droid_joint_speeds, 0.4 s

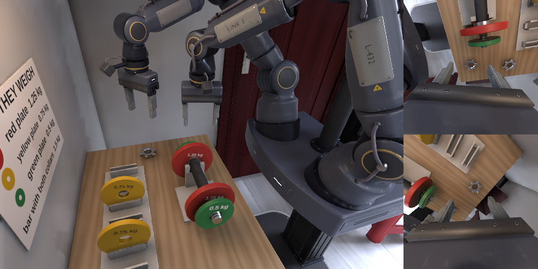R joints 5 33 17 83 -30 71 -19, 521 -203 196, 0 1 -100, 65 -76 -1, 76. L joints -60 47 -14 89 -3 61 126, 357 -132 172, 0 1 -100, 97 -25 0, 76. Torso joints 530. Base. Camera 542 418 521, -27 -78 -57, -95 30 4

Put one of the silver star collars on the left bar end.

[0.00, 0.00, 0.00, 0.00, 0.00, 0.00, 0.00, 0.31, -0.15, 0.50, -0.06, -0.27, 0.21, -0.20, 0.77, 0.30, -0.001, 0.000, 0.000, 0.000]
